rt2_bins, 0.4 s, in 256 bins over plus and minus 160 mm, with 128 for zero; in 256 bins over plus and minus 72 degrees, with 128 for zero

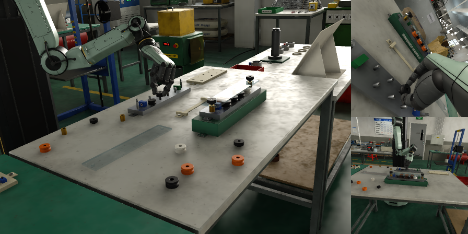R 492 243 52, 6 -33 -94, 100 5 5, 14, tips 19 31 149, 21 74 150, 9 54 76, -14 52 67. Base. Camera 1359 -638 435, -63 69 -37, 75 65 -6

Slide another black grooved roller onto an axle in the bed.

0 127 128 121 128 128 128 254 127 128 128 128 128 128 128 128 128 128 128 128 128 128 128
